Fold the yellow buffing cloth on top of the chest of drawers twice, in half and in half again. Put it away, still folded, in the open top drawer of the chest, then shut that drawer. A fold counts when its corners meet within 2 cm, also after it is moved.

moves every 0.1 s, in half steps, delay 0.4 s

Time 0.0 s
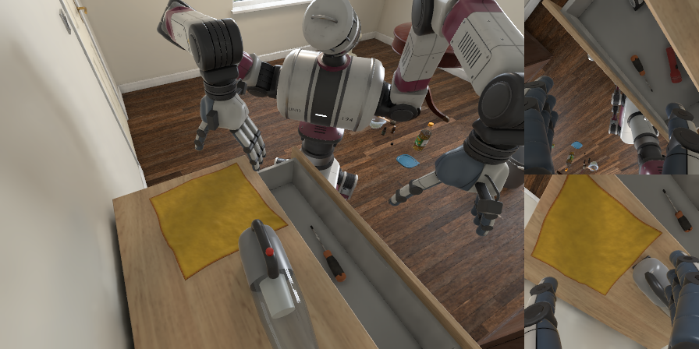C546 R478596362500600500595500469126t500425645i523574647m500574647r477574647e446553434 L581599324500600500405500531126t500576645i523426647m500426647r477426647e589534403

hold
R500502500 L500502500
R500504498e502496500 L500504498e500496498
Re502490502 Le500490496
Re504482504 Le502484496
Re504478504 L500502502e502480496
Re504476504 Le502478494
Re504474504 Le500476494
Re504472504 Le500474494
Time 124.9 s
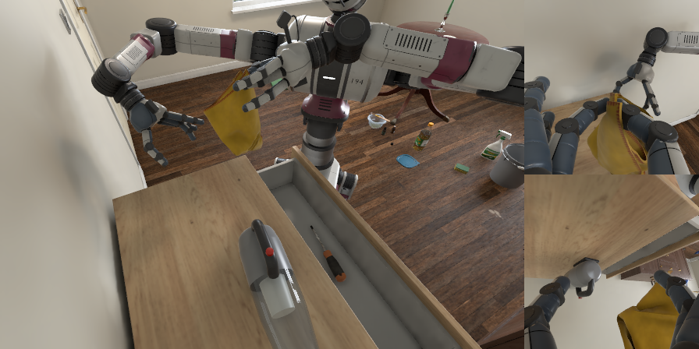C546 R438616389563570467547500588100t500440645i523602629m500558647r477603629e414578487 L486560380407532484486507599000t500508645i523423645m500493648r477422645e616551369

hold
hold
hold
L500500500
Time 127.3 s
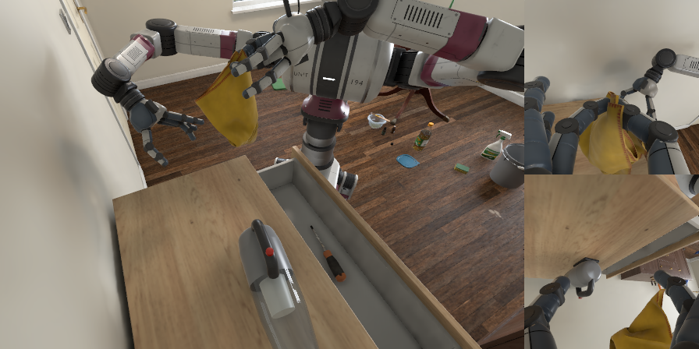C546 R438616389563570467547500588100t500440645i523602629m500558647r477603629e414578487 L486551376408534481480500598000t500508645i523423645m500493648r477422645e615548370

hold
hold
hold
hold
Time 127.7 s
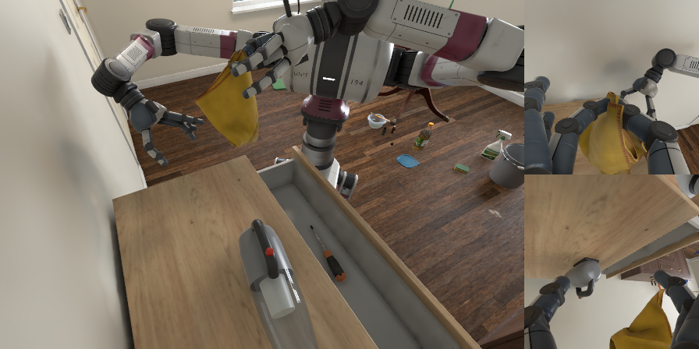C546 R438616389563570467547500588100t500440645i523602629m500558647r477603629e414578487 L486551376408534481480500598000t500508645i523423645m500493648r477422645e615548370

hold
hold
hold
hold
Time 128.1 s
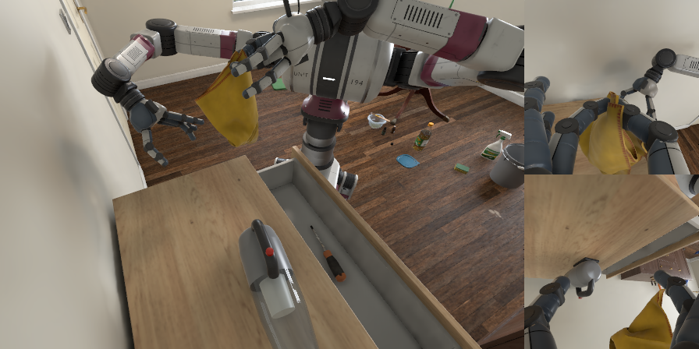C546 R438616389563570467547500588100t500440645i523602629m500558647r477603629e414578487 L486551376408534481480500598000t500508645i523423645m500493648r477422645e615548370

hold
hold
hold
R500498500 L500500500500498500500
R502482502 L500504498500488500500
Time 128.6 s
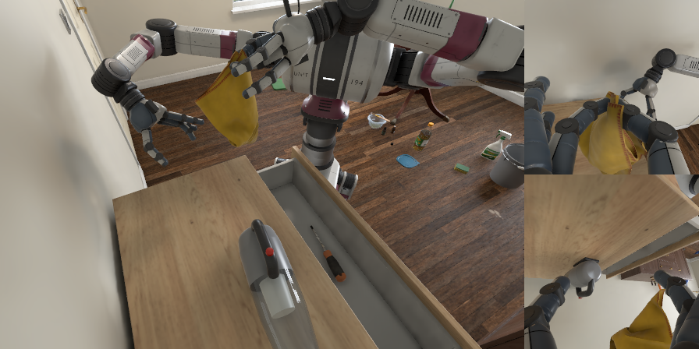C546 R438616389563570467547500588100t500440645i523602629m500558647r477603629e414578487 L486551376408534481480500598000t500508645i523423645m500493648r477422645e615548370

R504462502 L502506496500478500500
R504446502498500498500 L504506496500468500500
R506436502 L504508494500462500500
R504434504500500498500 L502506492500460500500
R504436504500500498500 L502508492500460500500
R506434502498500496500 L504508492500460498500
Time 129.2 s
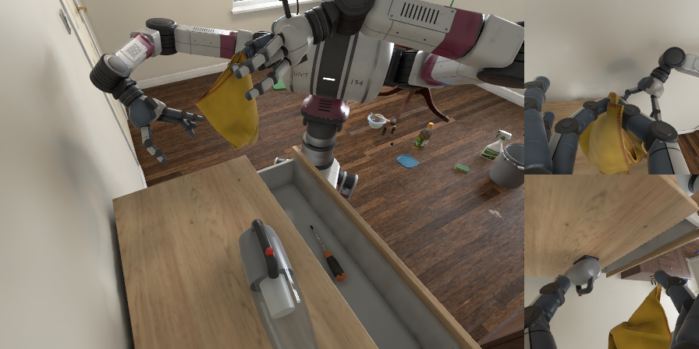C546 R439612389563570467547500588100t500440645i523602629m500558647r477603629e414577487 L486552376410534474472500596000t500508645i523423645m500493648r477422645e614546371

R506434502 L504508494500460498500e449474526
R506434502 L502508492500460500500
R506436502498500498500 L500510492500460500500
R506444502 L502508494498464500500
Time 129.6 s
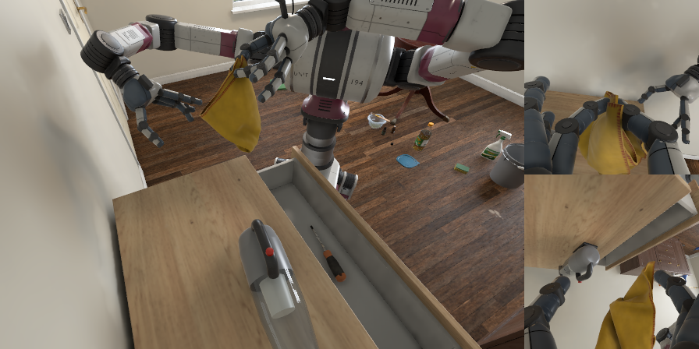C546 R440598390564569466547500588100t500440645i523602629m500558647r477603629e414574487 L487554373421534450446499584000t500508645i523423645m500493648r477422645e608539376

R504458502 L502504496498472500500
R502476502 L500502496500484500500
R500492500500500498500 L500502498
hold
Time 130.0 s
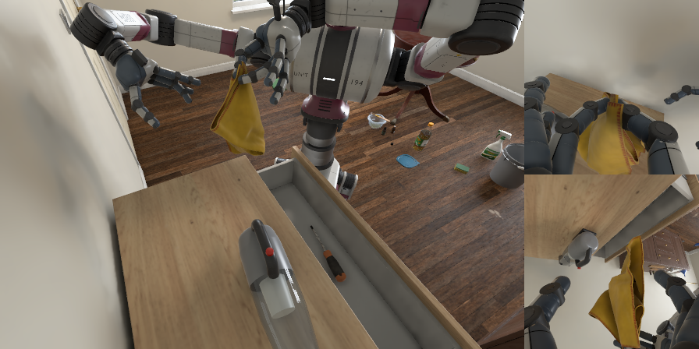C546 R441584390565568465548500588100t500440645i523602629m500558647r477603629e415570485 L488555371439535429424499565000t500508644i523423645m500493648r477422645e597534382

hold
hold
hold
hold
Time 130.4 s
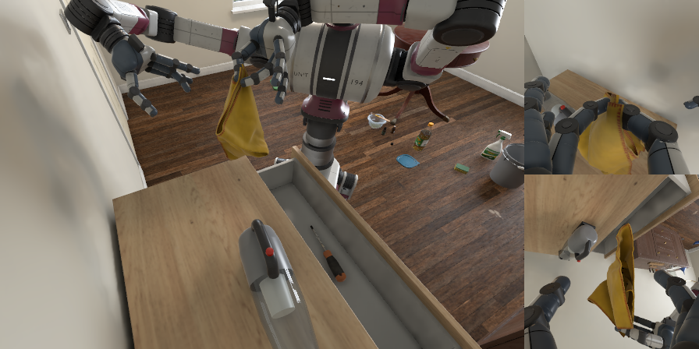C546 R442578391565567465548500588100t500440645i523602629m500558647r477603629e415568485 L488556370449534421416499554000t500508644i523423645m500493648r477422645e591532385

hold
hold
hold
hold
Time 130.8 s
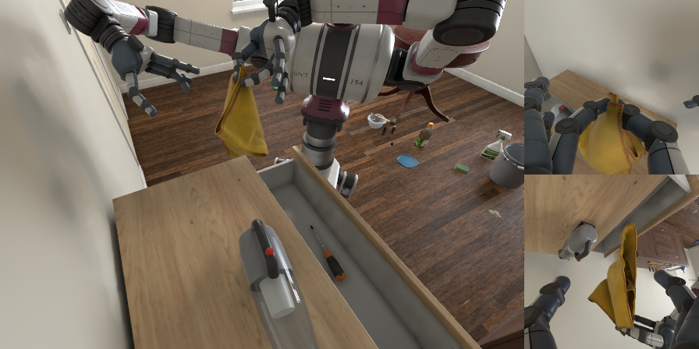C546 R442578391565567465548500588100t500440645i523602629m500558647r477603629e415568485 L488556371449534421416500555000t500508644i523423645m500493648r477422645e591532385

hold
hold
hold
hold
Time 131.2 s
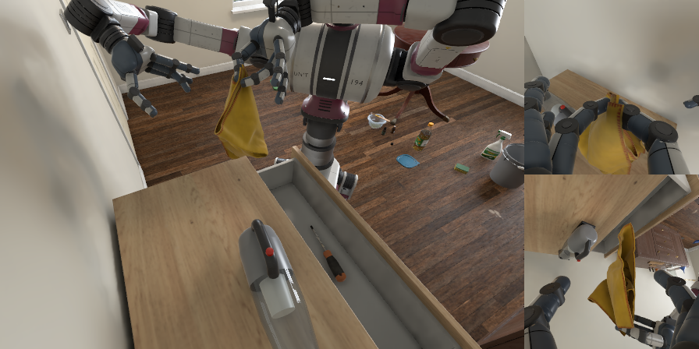C546 R442578391565567465548500588100t500440645i523602629m500558647r477603629e415568485 L488556371449534421416500555000t500508644i523423645m500493648r477422645e591532385

hold
R504498502508512488500t500505500m500496500
R508498504519526477500t500513500m500488500
R510498506529538465500
R512496508536548455500m500488500
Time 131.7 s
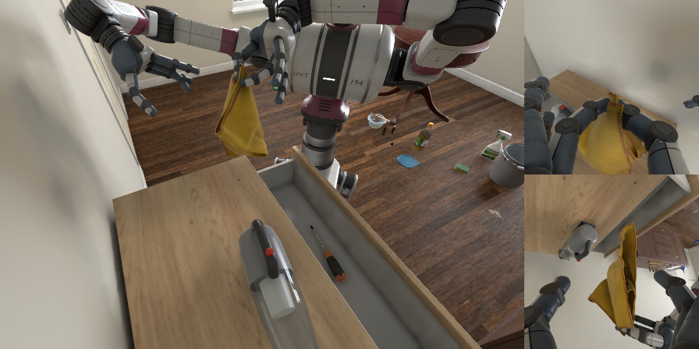C546 R442578391565567465548500588100t500440645i523602629m500558647r477603629e415568485 L488556371449534421416500555000t500508644i523423645m500493648r477422645e591532385

R514496511540552450500m500488500
R516496511540554450500t500504500m500488500
R516494509540554450500t500506500m500488500
R518492509540552450500t500508500m500489500
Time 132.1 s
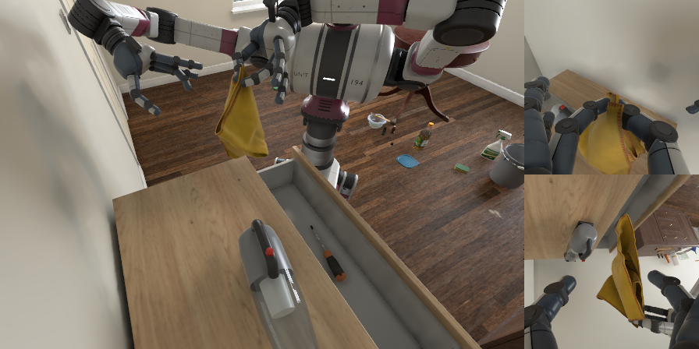C546 R443578391569561462560481578082t500449645i523602629m500549647r477603629e415570487 L488556371449534421416500555000t500508644i523423645m500493648r477422645e591532385

R518492511540548446500t500509500m500495500
R518490509540542442500t500511500m500496500
R520488509541538438500t500511500
R520486509541536436500t500506499i500498501m500487497r500499501
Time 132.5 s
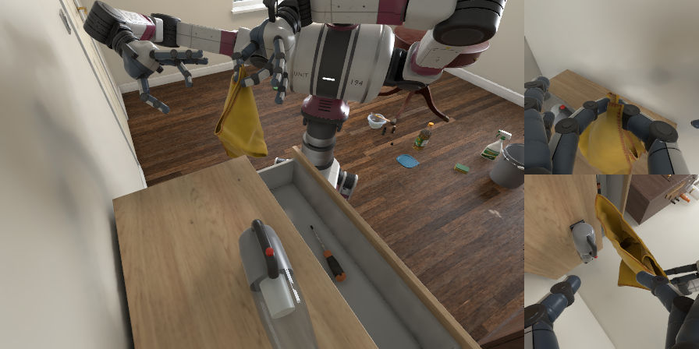C546 R447576393571546447568434533060t500455645i523602629m500534647r477603629e415579499 L488556371449534421416500555000t500508644i523423645m500493648r477422645e591532385

R522484509541534436500i500501500m500499500r500499500
R524484507539534436500t500506499i500500501m500494499
R526484505539534436500t500502500i500501499m500505501r500501499
R526484505541534434500r500502498
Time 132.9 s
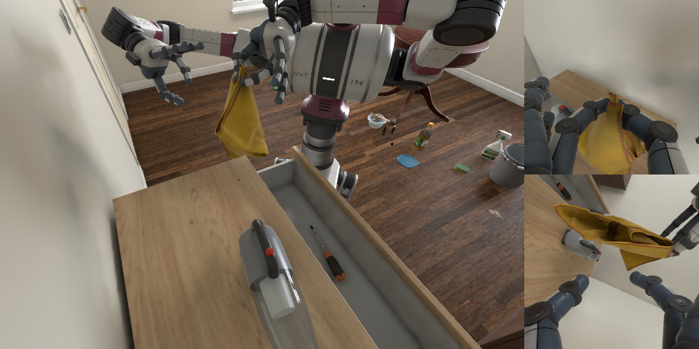C546 R451574395570533437536407491044t500467645i523602629m500528647r477603629e416586506 L488556370449534421416500555000t500508644i523423645m500493648r477422645e591532385

R526484503541528432500i500501499
R528486501539520428500i500502498r500504496
R530486499537516425500r500504496
R530488497537516427500i500504496e505500514
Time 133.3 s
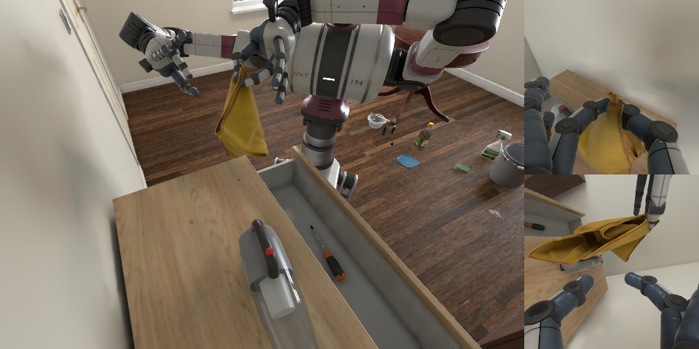C546 R455570396566521428491407464035t500470645i523602629m500523646r477599632e417591510 L488556371449534421416500555000t500508644i523423645m500493648r477422645e591532385

R530486497537516427500i500504496
R530486497535516431500
R526490497530514443500
R518492497522510457500
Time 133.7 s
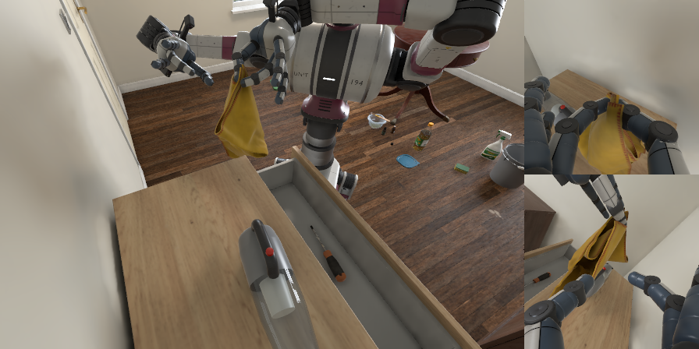C546 R462566396561508421436445446040t500470645i523599632m500527646r477599632e419595514 L488556370449534421416500555000t500508644i523423645m500493648r477422645e591531385

R510496500511504476500
hold
R500500500
R500500498500500500500
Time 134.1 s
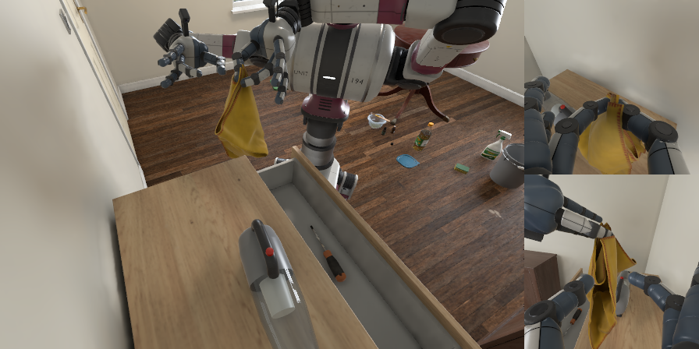C546 R467564395554501416417488446040t500470645i523599632m500527646r477599632e419593516 L488556371449534421416500555000t500508644i523423645m500493648r477422645e591531385

hold
hold
hold
hold
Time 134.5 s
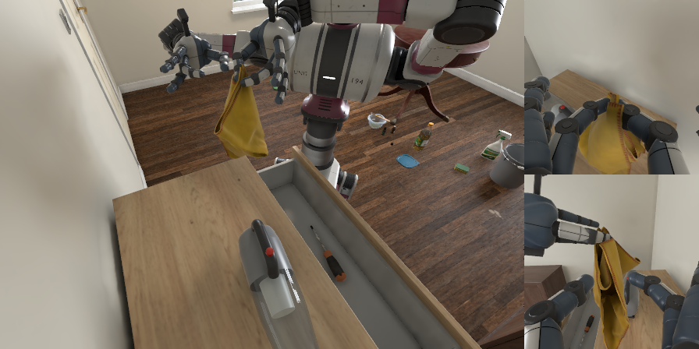C546 R468563395553500415415500447040t500470645i523599632m500527646r477599632e419593516 L488556371449534421416500555000t500508644i523423645m500493648r477422645e591531385

R510502490502506500500t500504500i500503497m500496500r500504497
R523502479502514500500m500494499r500503497
R531500473500516500500t500512497i500501499m500481495r500500499
R531498473500514500500t500502500i500504497m500497500r500502498
R529500471500514500500m500504502
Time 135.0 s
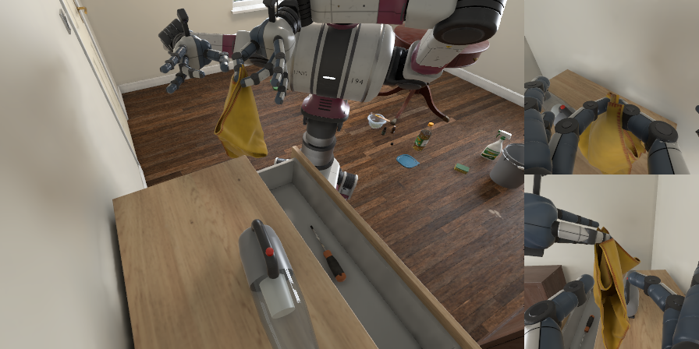C546 R468563394552500415415500448040t500470645i523599632m500527646r477599632e419593516 L488556371449534421416500555000t500508644i523423645m500493648r477422645e591531385

R525500469500514500500
R519498465498510500500m500505501
R514496463498506500500
R510500462e492484454
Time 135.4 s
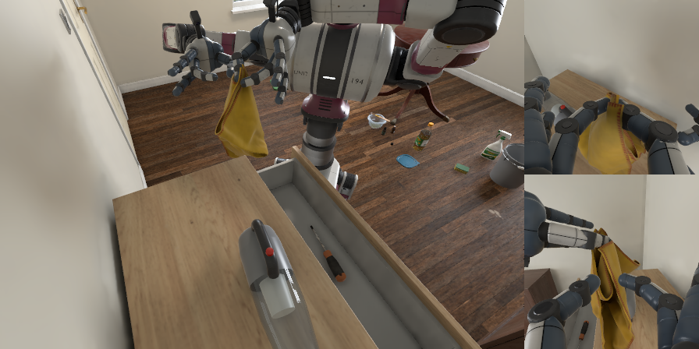C546 R475564389543501410410500457023t500477644i523600632m500517645r477601630e417588511 L488556371449534421416500555000t500508644i523423645m500493648r477422645e591531385

R507500466e494490456
R503500478
hold
hold
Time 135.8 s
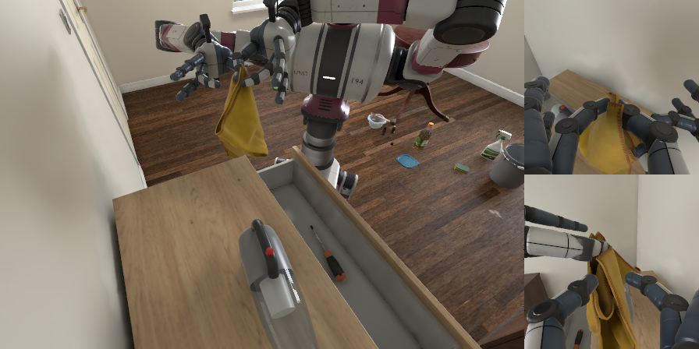C546 R479563380537500407407500463031t500475645i523602629m500524647r477603629e415582499 L488556371449534421416500555000t500508644i523423645m500493648r477422645e591531385

hold
hold
hold
hold
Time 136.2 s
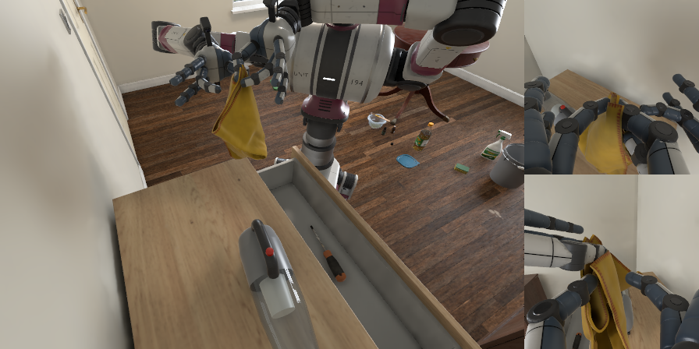C546 R479563377537500407407500463032t500475645i523602629m500524647r477603629e414581496 L488556371449534421416500555000t500508644i523423645m500493648r477422645e591532385

hold
hold
hold
hold
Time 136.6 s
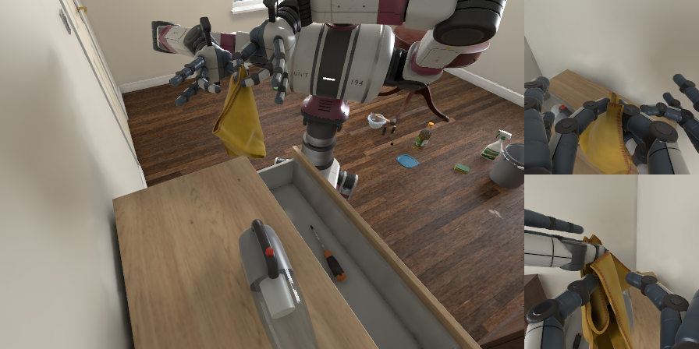C546 R479563377537500407407500463032t500475645i523602629m500524647r477603629e414581496 L488556371449534421416500555000t500508644i523423645m500493648r477422645e591532385

hold
hold
hold
hold
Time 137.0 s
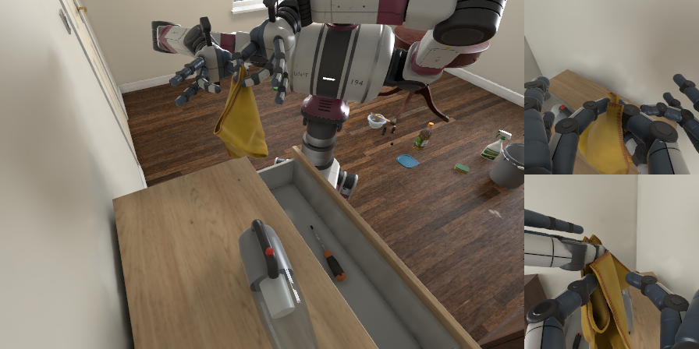C546 R479563377537500407407500463032t500475645i523602629m500524647r477603629e414581496 L488556371449534421416500555000t500508644i523423645m500493648r477422645e591532385

hold
hold
hold
R506498498t500504500m500495500
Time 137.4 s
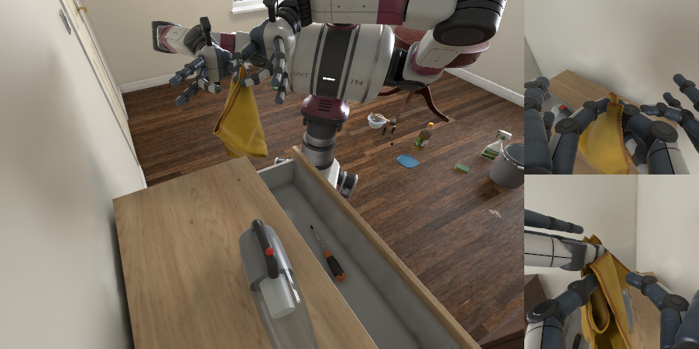C546 R479563377537500407407500463032t500475645i523602629m500524647r477603629e414581496 L488556371449534421416500555000t500508644i523423645m500493648r477422645e591532385

R510498498
R508500498t500504500m500494500
R504500500t500504501m500494500
Rt500504501m500494500
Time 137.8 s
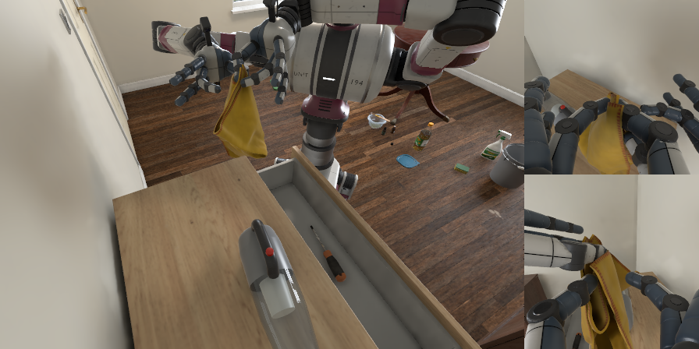C546 R480563377537500407407500463030t500475645i523602629m500523647r477603629e414581495 L488556371449534421416500555000t500508644i523423645m500493648r477422645e591532385

Rt500505500m500494500
Rt500506500m500494500
Rt500506500m500494500
Rt500506500m500494500
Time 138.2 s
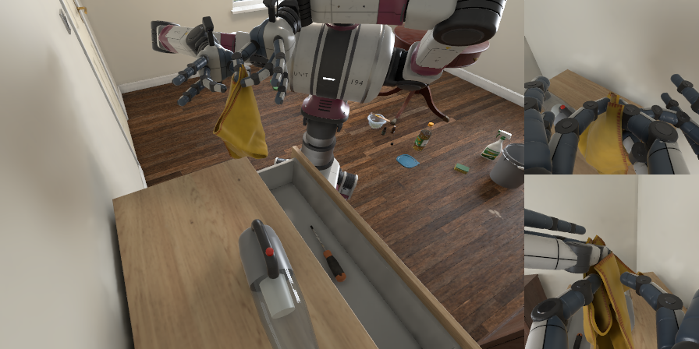C546 R481563377537500407407500463018t500480645i523602629m500516647r477603629e414581495 L488556371449534421416500555000t500508644i523423645m500493648r477422645e591532385

Rt500506500m500494500
Rt500506500m500494500
Rt500506500m500494500
Rt500506499m500493499
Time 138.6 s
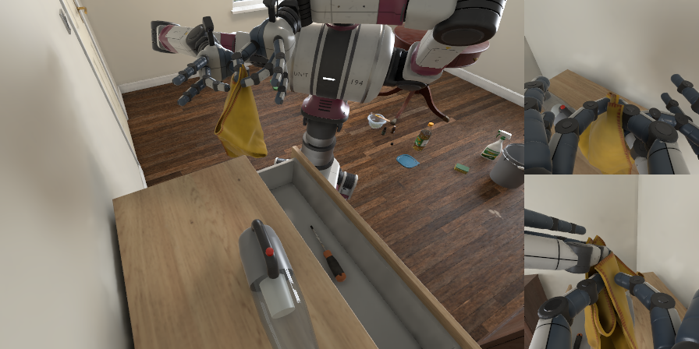C546 R481563377537500407407500463005t500486645i523602629m500509647r477603629e414581495 L488556371449534421416500555000t500508644i523423645m500493648r477422645e591532385

Rt500508499
Rt500513494i500498502m500480490r500497502
Rt500523487i500495504m500466478r500494505
Rt500531480i500494505m500455465r500494505
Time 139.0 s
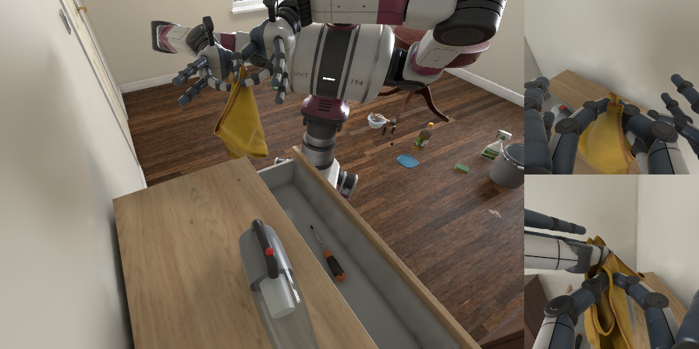C546 R481563377537500407407500463000t500490646i523602629m500507649r477603629e414581495 L488556371449534421416500555000t500508644i523423645m500493648r477422645e591532385

Rt500530481i500494505r500494505
Ri500494505r500494505
Ri500494505r500493505
Ri500494504m500455466r500493504
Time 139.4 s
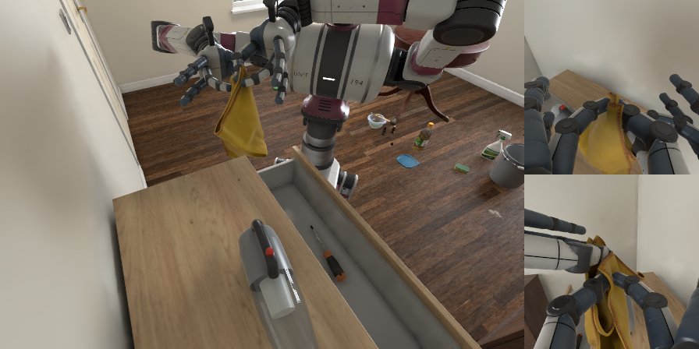C546 R481563377537500407407500463000t500491646i523598633m500507649r477598633e414581495 L488556371449534421416500555000t500508644i523423645m500493648r477422645e591532385

Rr500493504
Ri500497502r500493504
Ri500495503r500493504
Rr500493504
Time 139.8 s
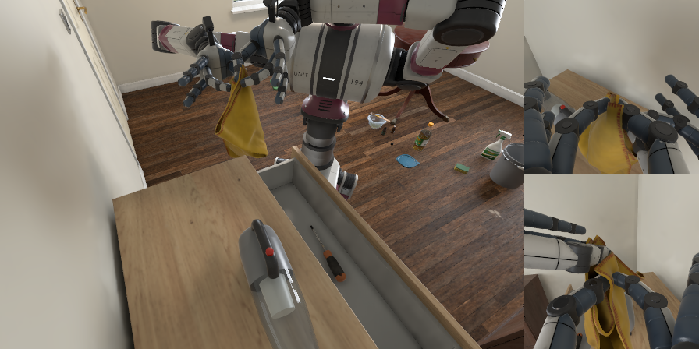C546 R481563377537500407407500463000t500492646i523592638m500507649r477591638e414581495 L488556371449534421416500555000t500508644i523423645m500493648r477422645e591532385

Rr500494503
Ri500498501
Ri500498501
Ri500498501
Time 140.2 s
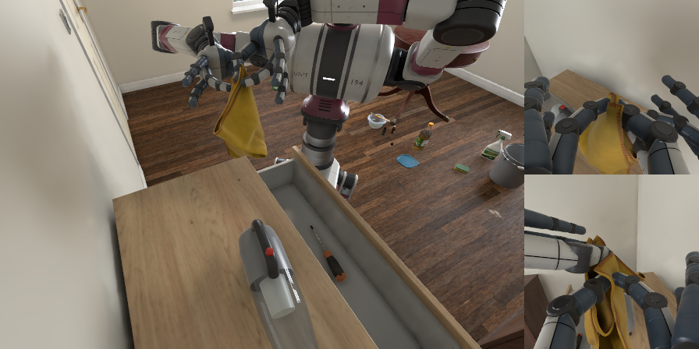C546 R481563377537500407407500463000t500492646i523586642m500507649r477582643e414581495 L488556371449534421416500555000t500508644i523423645m500493648r477422645e591532385

Ri500498501
Ri500498501
hold
Ri500498501
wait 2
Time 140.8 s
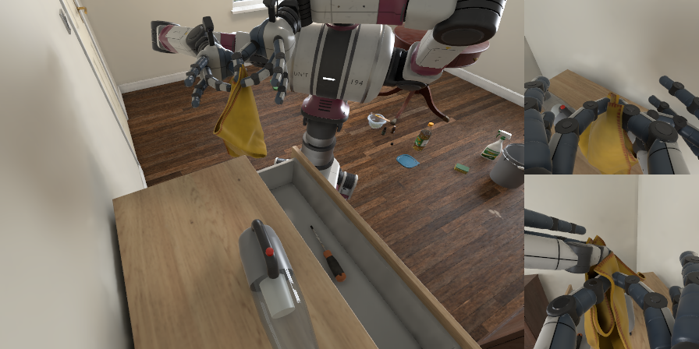C546 R481563377537500407407500463000t500492646i523583643m500507649r477578645e414581495 L488556371449534421416500555000t500508644i523423645m500493648r477422645e591532385

Lt500475485i500498499m500541469r500499500
Ri500499500 Lt500486492i500490495m500526483r500490495
Lt500504499i500481488m500501495r500486492
Ri500499500 Lt500513500i500482488m500489498r500483489
Ri500498501 Lt500514501i500487491m500487499r500484489
Lt500512501i500492494m500488500r500488491
Lt500505501i500494496m500495501
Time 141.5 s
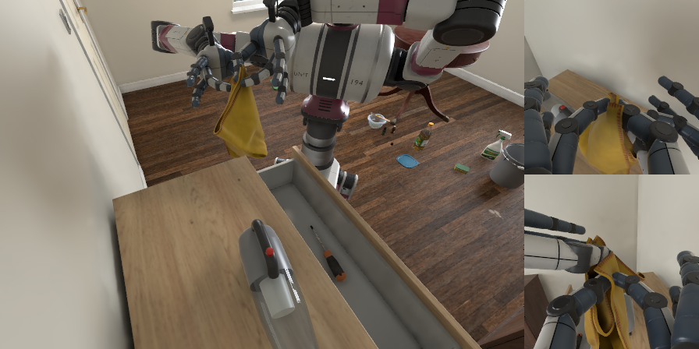C546 R481563377537500407407500463000t500492646i523580644m500507649r477578645e414581495 L488556371449534421416500555000t500508644i523420644m500493648r477419644e591532385

hold
hold
Lt500499500m500501500r500498498
hold
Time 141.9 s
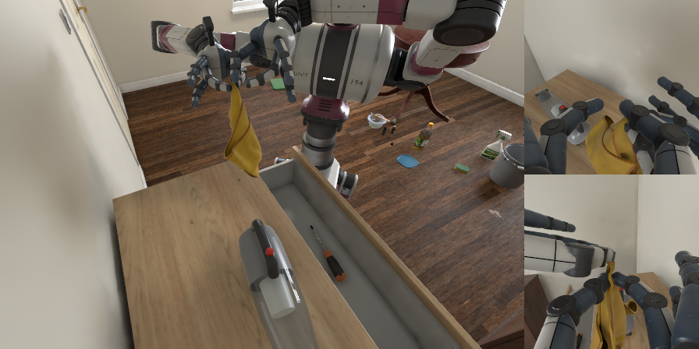C546 R481563377537500407407500463000t500492646i523579645m500507649r477578645e414581495 L488556371449534421416500555020t500520645i523401632m500482646r477399631e591532385

Li500498498
hold
hold
L504494502
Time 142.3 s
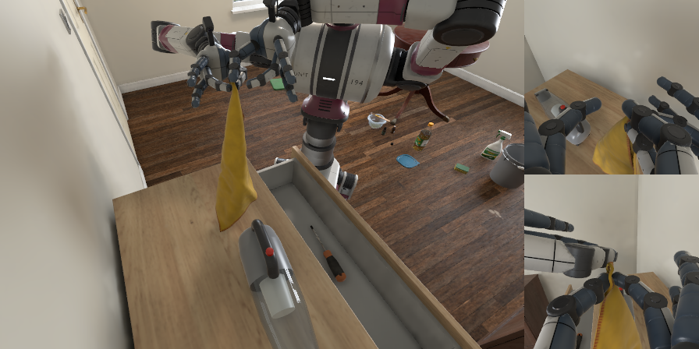C546 R481563377537500407407500463000t500492646i523578645m500507649r477578645e414581495 L488556371449534421416500555023t500521645i523399630m500480647r477399631e591532385

L514482511
L527470519500502500500
R498496502502498500500 L543464526498506500500
R494494502506494502500 L555472522498510502500
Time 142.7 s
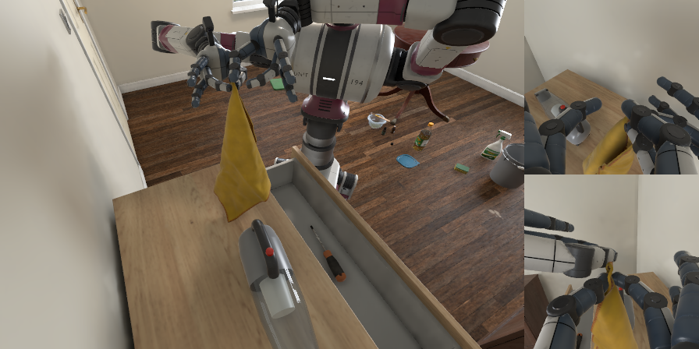C546 R481563377537500407407500463000t500492646i523578645m500507649r477578645e414581495 L488556371449534421416500555022t500521645i523399631m500481647r477399631e591532385

R490490502508488504500 L564494511496520504500
R486486503510484504500 L568514503494528506500
R486482503510482504500 L570526497494530506500
R486480507512482506500 L568530495494530506500e616562459
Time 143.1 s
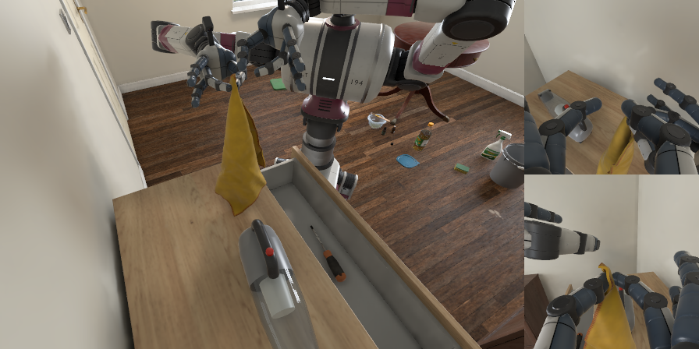C546 R480563377538501408408500462000t500492646i523578645m500507649r477578645e414581495 L495550375446533423418500557022t500521645i523399631m500481647r477399631e601528386

R486480507512482506500r500499500 L566532495494532506500
R488480505510480506500 L562536493494532508500
R490480504510480506500 L556544492494530508500
R490480504510482506500 L548554492496528508500
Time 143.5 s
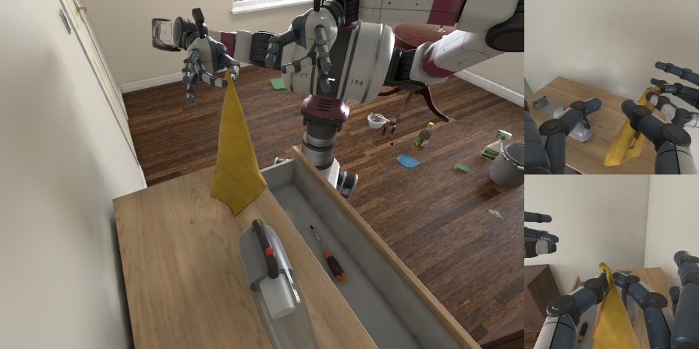C546 R478560378547508412412500453000t500492646i523578645m500507649r477578645e414580496 L508552376433528432429499570022t500521645i523399631m500481647r477399631e618534380

R490482502510484508500 L538560490498526508500
R494482502510484508500 L531564487498524506500
R494482500508486506500 L527566485498524506500
R494482500508486506500 L525566487498524506500
